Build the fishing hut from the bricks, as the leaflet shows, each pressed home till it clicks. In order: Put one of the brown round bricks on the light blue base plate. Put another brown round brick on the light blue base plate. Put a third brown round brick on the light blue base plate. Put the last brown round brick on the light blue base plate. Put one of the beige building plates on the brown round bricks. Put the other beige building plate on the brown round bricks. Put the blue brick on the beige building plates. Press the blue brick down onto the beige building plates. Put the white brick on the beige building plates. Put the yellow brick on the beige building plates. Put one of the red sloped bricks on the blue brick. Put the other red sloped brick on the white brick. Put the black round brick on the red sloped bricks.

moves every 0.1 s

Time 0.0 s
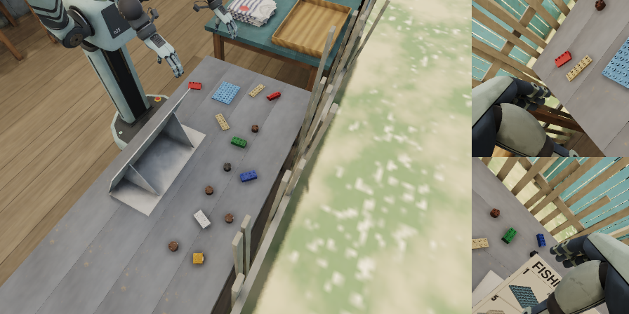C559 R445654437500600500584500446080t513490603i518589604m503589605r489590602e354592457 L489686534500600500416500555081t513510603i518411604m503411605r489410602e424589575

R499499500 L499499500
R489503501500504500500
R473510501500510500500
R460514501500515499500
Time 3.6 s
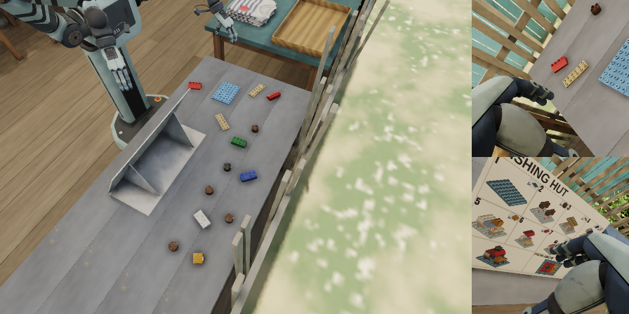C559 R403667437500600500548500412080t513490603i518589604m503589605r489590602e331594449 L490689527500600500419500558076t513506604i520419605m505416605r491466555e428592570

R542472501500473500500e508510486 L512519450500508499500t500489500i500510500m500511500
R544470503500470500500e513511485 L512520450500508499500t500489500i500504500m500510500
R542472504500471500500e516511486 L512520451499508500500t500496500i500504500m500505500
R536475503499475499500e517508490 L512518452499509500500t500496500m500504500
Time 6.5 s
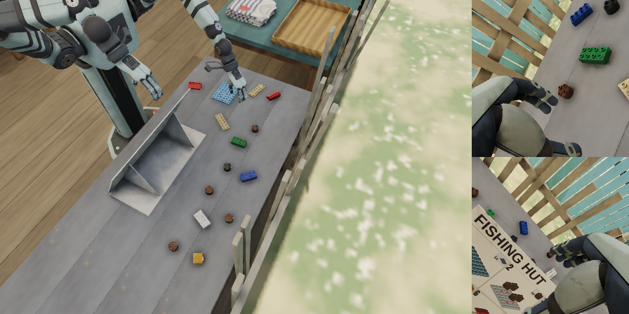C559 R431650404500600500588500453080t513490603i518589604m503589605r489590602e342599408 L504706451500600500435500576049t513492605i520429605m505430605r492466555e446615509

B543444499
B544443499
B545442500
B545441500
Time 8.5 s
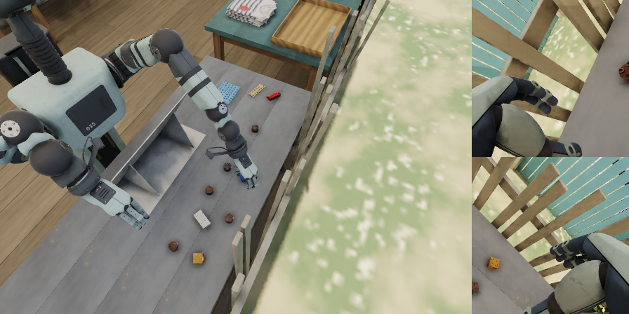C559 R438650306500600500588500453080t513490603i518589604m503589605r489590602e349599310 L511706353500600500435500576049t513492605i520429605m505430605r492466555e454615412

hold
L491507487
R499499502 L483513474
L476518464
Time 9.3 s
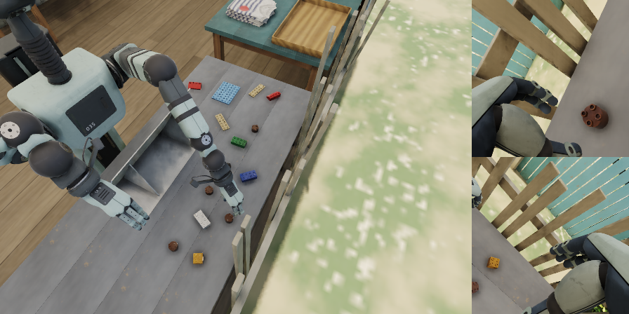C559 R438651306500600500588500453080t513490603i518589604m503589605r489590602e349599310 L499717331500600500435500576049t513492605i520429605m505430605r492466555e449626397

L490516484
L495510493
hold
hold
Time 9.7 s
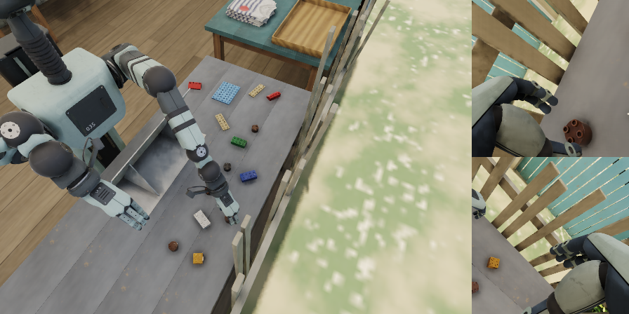C559 R438651306500600500588500453080t513490603i518589604m503589605r489590602e349599310 L496721326500600500435500576049t513492605i520429605m505430605r492466555e448631394

hold
hold
hold
L500498502
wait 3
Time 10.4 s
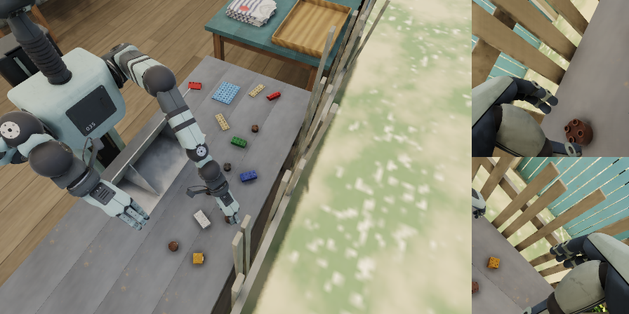C559 R438651306500600500588500453080t513490603i518589604m503589605r489590602e349599310 L496721326500600500435500576049t513492605i520429605m505430605r492466555e448631394

L503511503
L506522505t500499500i500502500m500502500
L505524505500499500500i500501500m500501500
L502518502t500493500i500503500m500503500r500500499
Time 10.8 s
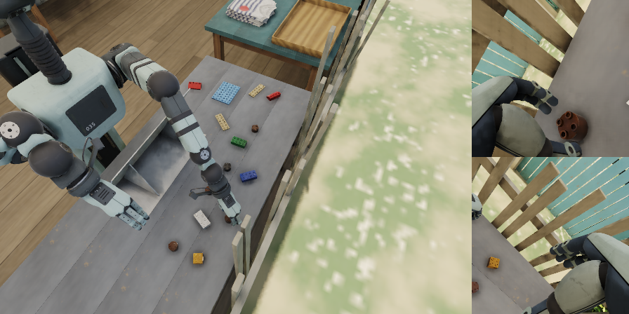C559 R439651306500600500588500453080t513490603i518589604m503589605r489590602e349599310 L498728327500600500435500576048t513491605i520430605m505431605r492466555e450636393

L499510500t500499500i500501500m500501500r500500501
L499505500t500497500i500505500m500505500r500500501
L499501501t500496500i500505500m500505500r500500501
L499501502i500505500m500505500
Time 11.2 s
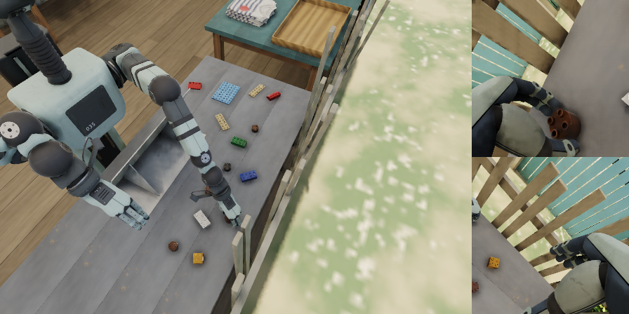C559 R438651306500600500588500453080t513490603i518589604m503589605r489590602e349599310 L498731327500600500434500575040t513488605i520434605m505435605r492466556e450638393

Lt500496500i500505500m500505500r500500499
Lt500496500i500505500m500505500
Lt500496500i500505500m500505500
Lt500495500i500505500m500505500
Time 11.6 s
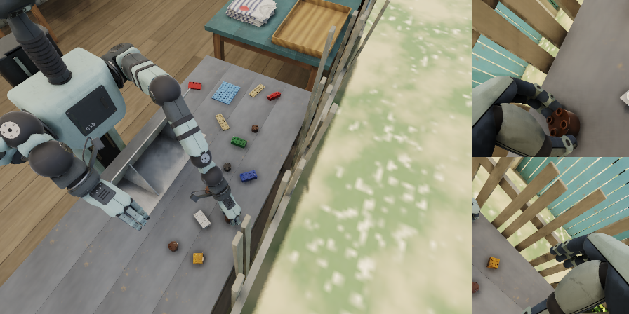C559 R438651306500600500588500453080t513490603i518589604m503589605r489590602e349599310 L498731327500600500434500575030t513483605i520440605m505441605r492466555e450638393

Lt500495500i500505500m500505500
Lt500497499i500502499m500501499
L500498501t501487497i499506499m500505498r500500499
L500491501t502477493i498510497m500509496r500500497
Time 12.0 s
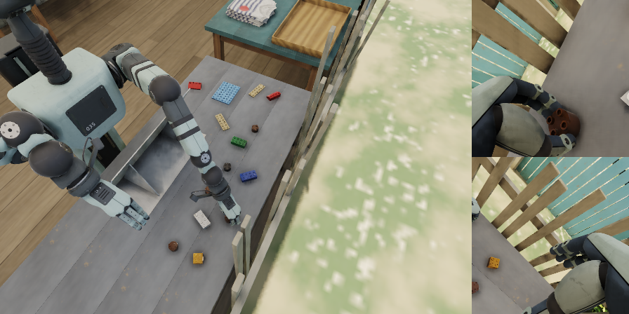C559 R438651306500600500588500453080t513490603i518589604m503589605r489590602e349599310 L498731327500600500434500575026t513481605i520442605m505443605r492466555e450638393

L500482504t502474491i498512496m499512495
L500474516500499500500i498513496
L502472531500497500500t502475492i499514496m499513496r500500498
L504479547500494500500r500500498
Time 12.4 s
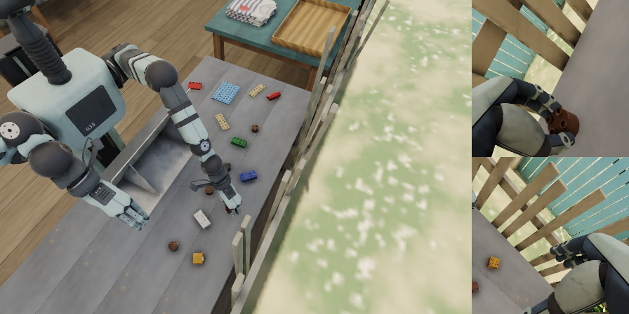C559 R438651306500600500588500453080t513490603i518589604m503589605r489590602e349599310 L498721335500600500432500573024t513480604i520442605m504443605r492466552e449628396

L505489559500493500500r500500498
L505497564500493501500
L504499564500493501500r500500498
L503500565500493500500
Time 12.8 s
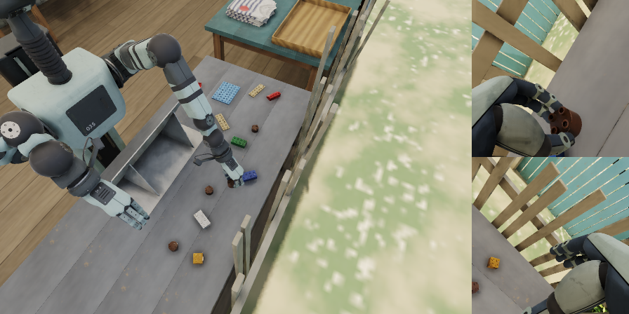C559 R439651306500600500588500453080t513490603i518589604m503589605r489590602e349599310 L500720361500600500425500566007t513469602i520448604m504450603r492466550e452616408

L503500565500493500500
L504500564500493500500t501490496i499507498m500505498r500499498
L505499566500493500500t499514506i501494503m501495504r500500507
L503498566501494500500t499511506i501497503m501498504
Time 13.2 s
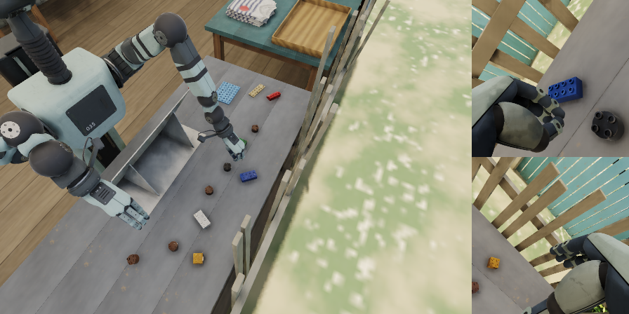C559 R439651306500600500588500453080t513490603i518589604m503589605r489590602e349599310 L502720388500600500419501558000t513464601i520451604m505453603r492466551e455610422

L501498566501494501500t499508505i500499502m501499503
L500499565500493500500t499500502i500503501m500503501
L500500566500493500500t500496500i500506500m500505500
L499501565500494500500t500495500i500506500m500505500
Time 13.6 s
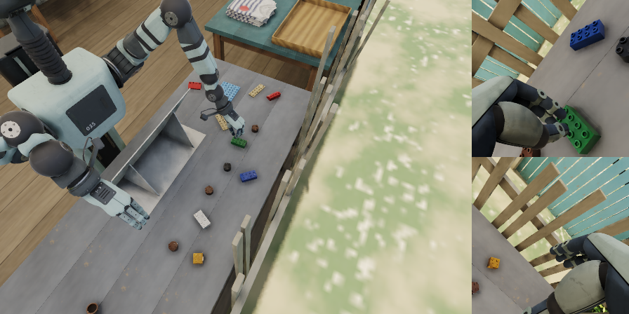C559 R439651306500600500588500453080t513490603i518589604m503589605r489590602e349599310 L502719416500600500414500550000t513467605i520453606m505456605r492466556e458607440

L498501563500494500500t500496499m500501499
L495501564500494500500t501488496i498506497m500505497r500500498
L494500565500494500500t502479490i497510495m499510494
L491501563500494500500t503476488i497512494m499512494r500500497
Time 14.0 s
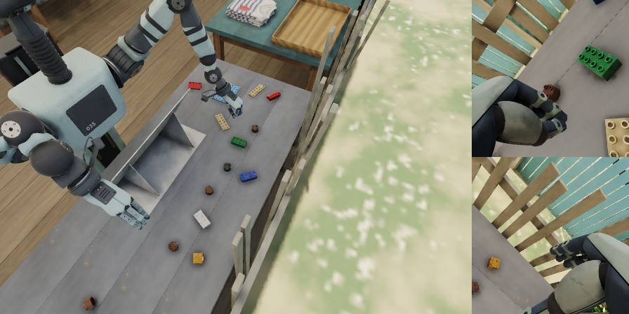C559 R439651306500600500588500453080t513490603i518589604m503589605r489590602e349599310 L500720442500600499410500543000t513462603i519457605m505458604r492466554e456607460

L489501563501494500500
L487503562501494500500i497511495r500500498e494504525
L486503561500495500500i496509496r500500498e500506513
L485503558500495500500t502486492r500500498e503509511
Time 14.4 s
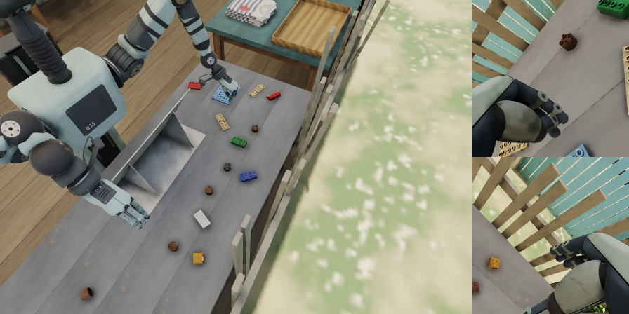C559 R439650306500600500588500453080t513490603i518589604m503589605r489590602e349599310 L495721468500600500406500535000t513454600i520459604m504465601r492466552e454608471

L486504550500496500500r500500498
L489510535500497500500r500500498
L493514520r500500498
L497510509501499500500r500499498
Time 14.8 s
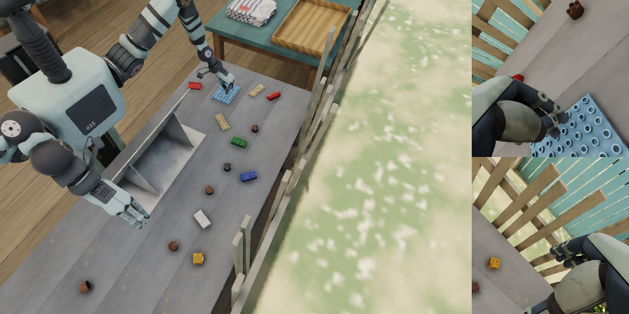C559 R439650306500600500588500453080t513490603i518589604m503589605r489590602e349599310 L491726481500600499405500532000t513454600i520459604m504465601r492466549e454613479

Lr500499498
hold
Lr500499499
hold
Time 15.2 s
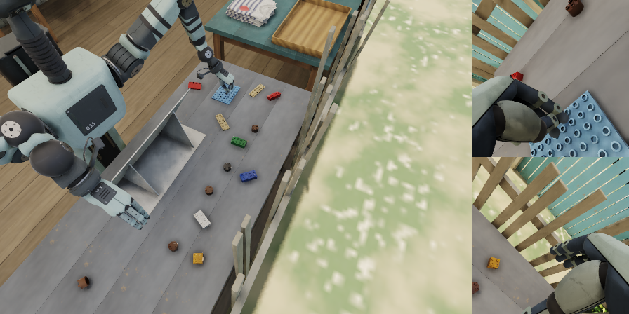C559 R439651306500600500588500453080t513490603i518589604m503589605r489590602e349599310 L492726481500600500405500532000t513454600i520459604m504465601r492465548e454614479

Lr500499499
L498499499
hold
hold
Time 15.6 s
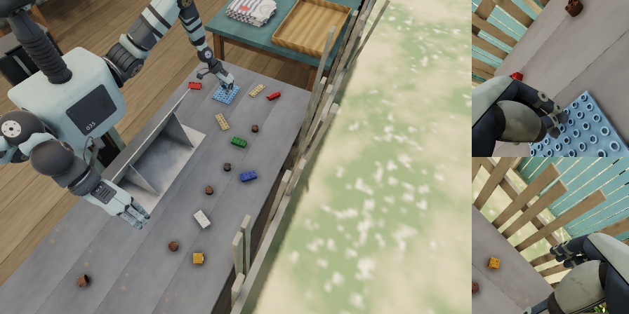C559 R439651306500600500588500453080t513490603i518589604m503589605r489590602e349599310 L491726481500600500405500532000t513454600i520459604m504465601r492464547e454614479

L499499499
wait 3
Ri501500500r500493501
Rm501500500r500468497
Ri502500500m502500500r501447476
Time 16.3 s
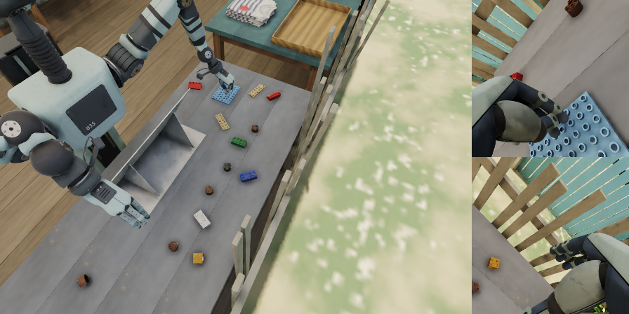C559 R439651306500600500588500453080t513490603i518589604m503589605r489580603e349599310 L491726481500600500405500532000t513454600i520459604m504465601r492464547e454614479

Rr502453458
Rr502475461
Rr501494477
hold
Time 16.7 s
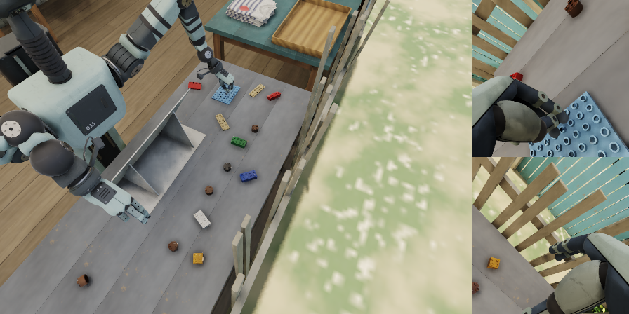C559 R439651306500600500588500453080t513490603i520589604m505589605r492534561e349599310 L491726481500600500405500532000t513454600i520459604m504465601r492464547e454614479

Rr500500495
R492507496500501500500t500503501i500494501m500497500r500500496 L499495499
R481520489500504500500t500507501i500490501m500493500 L500488496
R469533483501507500500t500510501i500488501m500490500 L502484485500504500500t502492495i498505497m500500499r500500501e501489481
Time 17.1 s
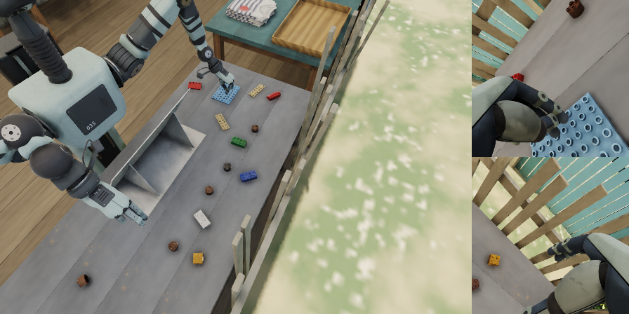C559 R436654305500600500587500451080t513492604i520583605m505587605r492533556e347601308 L492724480500600500405500532000t513454600i520459604m504465601r492464547e454612478

R460542479501509500500t500511500i500489500m500489500 L505484468500510500500t501509502i500494501m501487504r500501504
R458546477500509500500t500511500i500496500m500489500 L509489454500515500500t500530505i500476502m500472505r500502506
R458547476500509500500t500505500i500496500m500495500 L512493446500519500500t500533505i500475501m500468505r500501505
R459546477500509500500t500505500i500497500m500495500 L511496442500521500500t498535504i500479500m501473504r500501505
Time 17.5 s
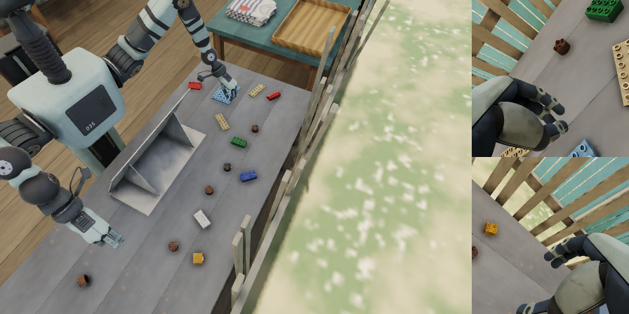C559 R419673295500600500580500440057t513505604i520574605m505574605r492533556e335611299 L495719463500600500413500550018t513473604i521441606m504444605r492466552e456608467

R459545477500509500500t500506500i500498500m500498500 L510496439500521500500t499519500i499488499m501485500
R457545478500510500500t501519499i500492500m500491499r500501498 L507497437500522500500
R457545479500510500500t500501500i500499500m500498500r500501500e468550486 L505498439499522500500r500500501
R457546479500509500500e467559490 L502498439499522500500m500499500
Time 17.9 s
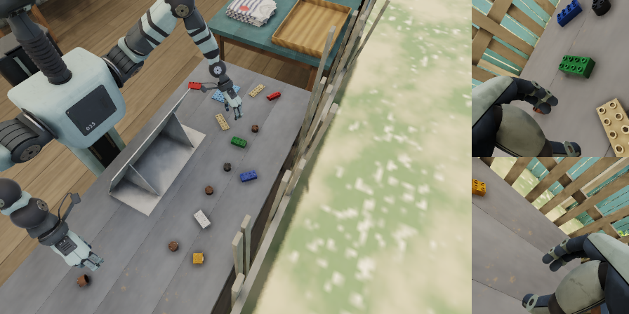C559 R402692285501600501571500429039t513516604i520568606m505568605r492534555e321629293 L499719437500600500433499574049t512491604i520430605m505430605r492466555e459608455

R460546479500509501500t499492500r500500501e467572493 L499498440499522500500
R461544480500509501500 L496498437500522499500
R461542480500509501500e468572512 L494498436500521499500
R469536485499507500500e473552517 L492498437500519500500
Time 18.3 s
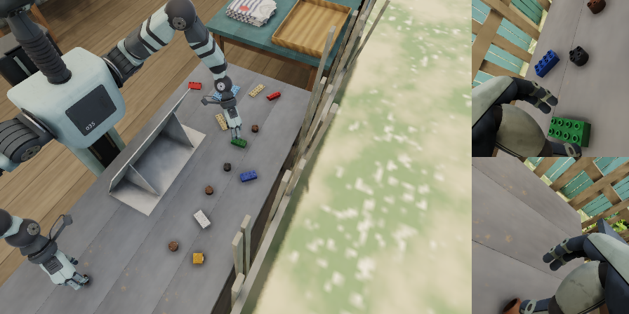C559 R387710277500600501562501421050t512508604i520571605m505571605r492534556e308659293 L498718411500600501459500591050t512492604i520429605m505429605r492466555e460610441

R478531490499505500500e480529516 L488499439499518500500
R489520496499503500500 L484499441499518500500
R497508499 L481499443499517500500
L477498443500515500500
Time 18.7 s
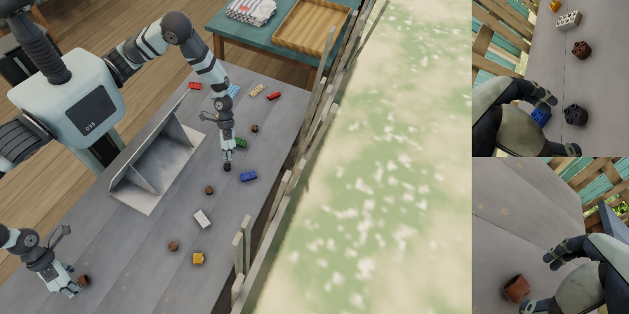C559 R381719274500600500557500418050t512508604i520571605m505571605r492534556e302668298 L492718385500600500484500599050t512492604i520429605m505429605r492466555e459612426

L475497443500513500500
L473498445500512500500
L475501451499510500500
L480504462499507500500
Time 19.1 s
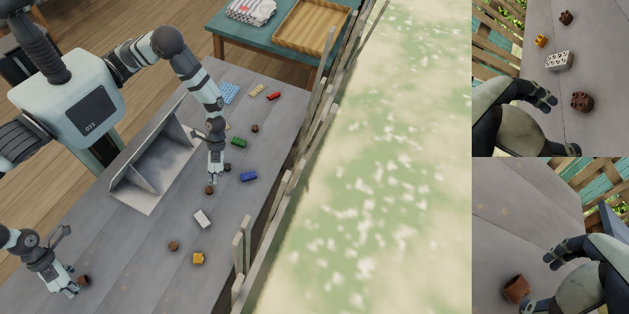C559 R381720274500600500557500418050t512508604i520571605m505571605r492534556e302668298 L482718362500600501501499600050t512492604i520429605m505429605r492466555e454614413

L485508474499505500500
L492508486
hold
L499500500
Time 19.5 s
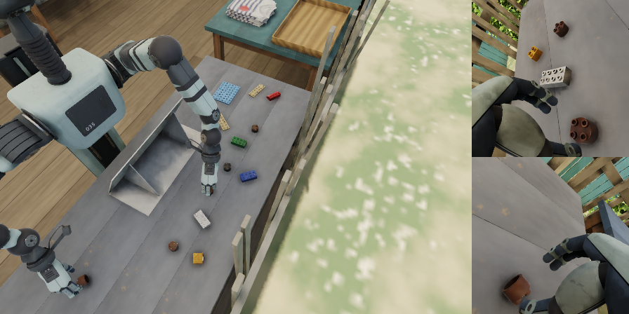C559 R381719274500600500558500418050t512508604i520571605m505571605r492534556e302668298 L478721354500600500505500600050t512492604i520429605m505429605r492466555e453618408

hold
hold
R499499501
hold
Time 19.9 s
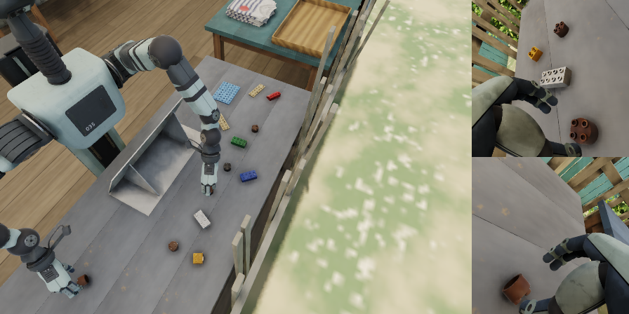C559 R381719274500600500557500418050t512508604i520571605m505571605r492534556e302668298 L478720354500600500505500600050t512492604i520429605m505429605r492466555e453618408

L501500502
L501500503
hold
hold
hold
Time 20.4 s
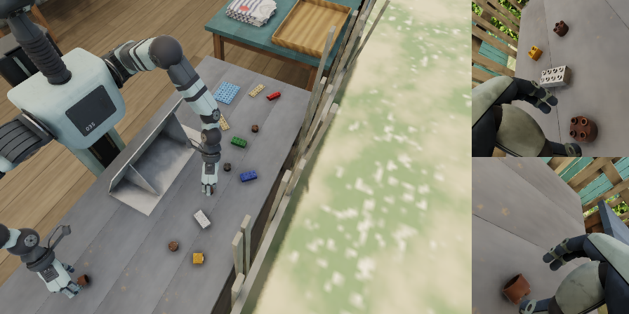C559 R381719274500600500558500418050t512508604i520571605m505571605r492534556e302668298 L478721355500600500505500600050t512492604i520429605m505429605r492466555e453618409

R497501500504502494500
R495503499507503487500e481526524
R493504498509504484500e477531530
R492503498509504484500e482530530
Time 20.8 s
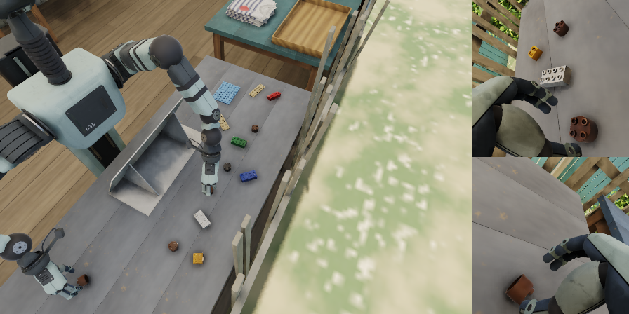C559 R379721273514599508554499416050t512508604i520571605m505571605r492534556e295677306 L478721355500600500505500600050t512492604i520429605m505429605r492466555e453618409

R494504498509504484500e487531529
R494505498509503484500
R494504498509503484500
R494504499509504484500
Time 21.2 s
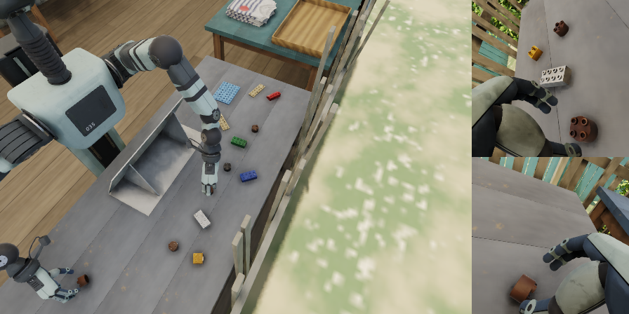C559 R378723272537591520550499413050t512508604i520571605m505571605r492534556e290688318 L478721355500600500505500600050t512492604i520429605m505429605r492466555e453618409

R494504499509504484500
R495506499509504485500
R500512501506502491500
R505518504t500503500i500499500m500498500
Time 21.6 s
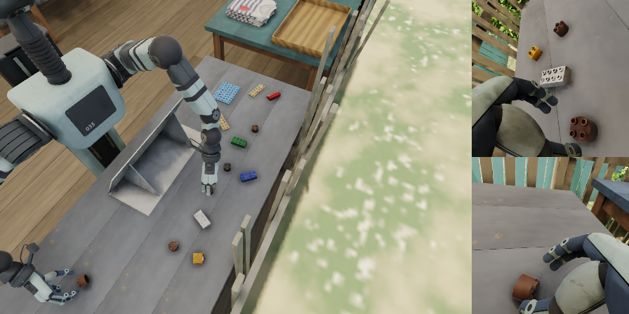C559 R377725272555579528546500411050t512508604i520571605m505571605r492534556e290695326 L478721355500600500505500600050t512492604i520429605m505429605r492466555e453618409

R508516505m500499500e501502502
R508512505t500508500i500497500m500497500r500500499e499498500
R505507504t500503500r500499500e499498499
R502504503t500504500i500495500m500495500e500501500
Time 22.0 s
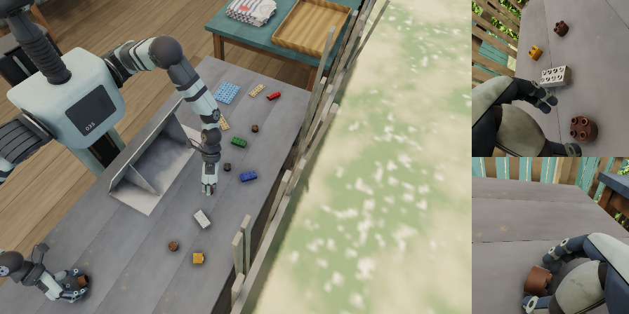C559 R380731273555579528546500411042t513514604i520569605m505568605r492534555e290695326 L478721355500600500505500600050t512492604i520429605m505429605r492466555e453618409

Rt500504500i500495500m500495500e500501500
Ri500495500m500495500
Rt500504500i500495500m500495500r500501500
R500498501t500504500i500495500m500495500
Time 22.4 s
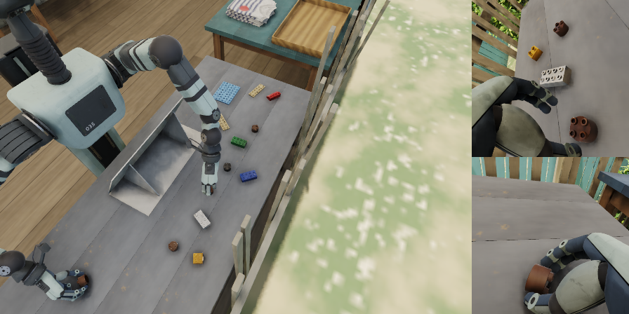C559 R380732274555579528546500411033t513517604i520563606m505562605r492533556e290695326 L478721355500600500505500600050t512492604i520429605m505429605r492466555e453618409

Rt500504500i500494500m500495500
Rt500504500i500494500m500495500
R500499501t500501500i500499500m500499500
Rt501508498i500497499m500497499r500500499
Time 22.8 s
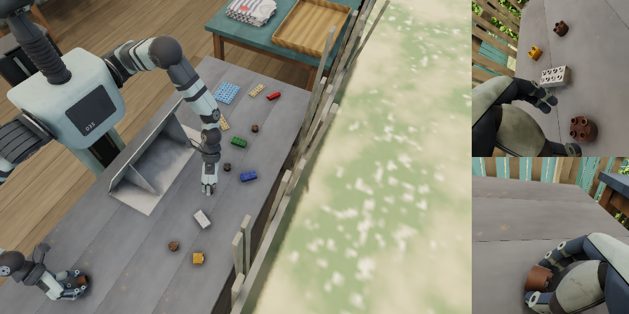C559 R380731274555579528546500411028t513518605i520559606m505559606r492534556e290695326 L478721355500600500505500600050t512492604i520429605m505429605r492466555e453618409

Rt501515496i499494498m500495497r500500497
Rt502518495i499492498m500492497
hold
R501499501t501517496i499490498m500492498r500500498
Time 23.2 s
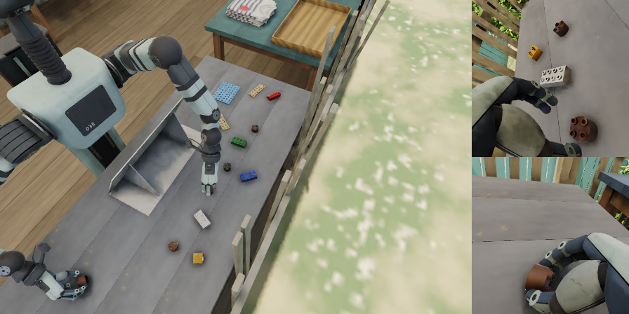C559 R380731273555579528546500411026t513520604i520559605m505559605r492534553e290695326 L478721355500600500505500600050t512492604i520429605m505429605r492466555e453618409

Rr500500498
Rr500500498
hold
Rr500500498
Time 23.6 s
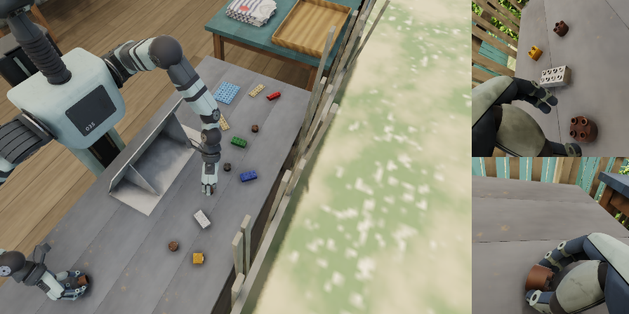C559 R380731273555579528546500411026t512520604i520558606m506558605r492534551e290695326 L478721355500600500505500600050t512492604i520429605m505429605r492466555e453618409

R499497502
R499493502
R500492502498500503500t502517495r500501498
R501494501495500509500
